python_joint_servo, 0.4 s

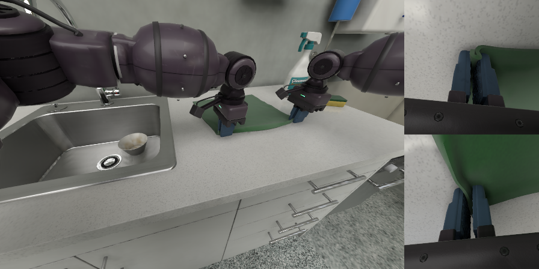R joints 107 107 -68 107 100 -80 114, 681 -459 925, 7 1 -100, 100 6 8, 8. L joints 143 25 -88 82 100 -82 1, 669 -179 925, 7 1 -100, 100 7 7, 8. Torso joints 63. Camera 352 -22 1158, 79 -21 -58, -25 -97 0
right.servo_j([1.873, 1.876, -1.191, 1.864, 1.753, -1.398, 1.984])
right.gripper.move(0.008)
left.servo_j([2.503, 0.432, -1.541, 1.439, 1.752, -1.436, 0.019])
left.gripper.move(0.008)
torso.move(0.063)

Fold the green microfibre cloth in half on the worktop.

right.servo_j([1.886, 1.908, -1.168, 1.930, 1.776, -1.443, 2.024])
left.servo_j([2.513, 0.475, -1.517, 1.521, 1.778, -1.452, 0.061])
